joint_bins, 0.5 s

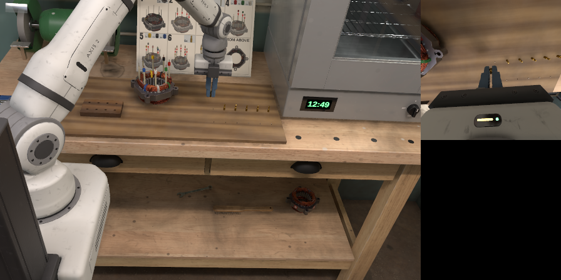R joints 38 44 88 0 48 -39, 535 -372 78, 0 0 -100, 2 -100 0, 5. Torso joints 569. Base. Camera -548 -306 767, 77 -6 -63, -1 -100 7

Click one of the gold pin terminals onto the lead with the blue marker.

103 90 152 128 142 153 1 128 128 128 128
